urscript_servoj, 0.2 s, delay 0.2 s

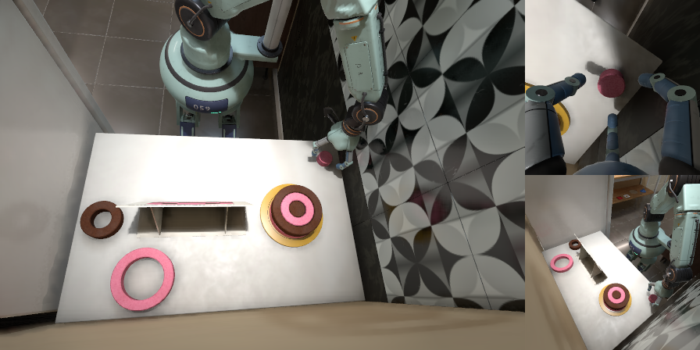R joints -55 34 105 -11 37 -27, 265 403 55, 0 0 -100, 0 100 0, 85, tips 0 -51 147, 43 25 146, -43 25 146. Torso joints 269. Base. Camera 663 33 792, -39 17 -91, 5 98 17
servoj([-0.9519, 0.5894, 1.8357, -0.2003, 0.6436, -0.4633])
rq_move(103)
set_thumb([0.000, -0.051, 0.147])
set_index([0.043, 0.025, 0.146])
set_middle([-0.043, 0.025, 0.146])
set_torso([0.269])
set_base([0.000, 0.000, 0.0000])

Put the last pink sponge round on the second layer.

servoj([-0.9498, 0.6083, 1.8368, -0.2056, 0.6238, -0.4587])
rq_move(120)
set_thumb([0.000, -0.046, 0.147])
set_index([0.038, 0.022, 0.146])
set_middle([-0.038, 0.022, 0.146])
